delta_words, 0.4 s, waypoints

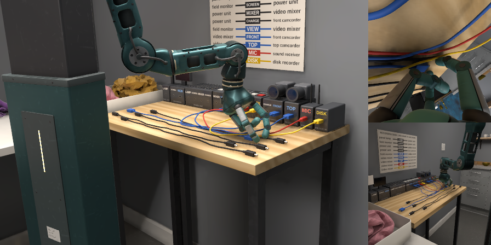R 187 345 1102, 41 82 -41, 58 -58 -57, 34, tips 0 30 107, 20 12 152, -20 12 153. Base. Camera 355, -1 26 97, 100 5 0

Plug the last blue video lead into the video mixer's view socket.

R left 21 up 1 away 13 tipaway 1 close 1t500500499i500500500m500500499 B500500500
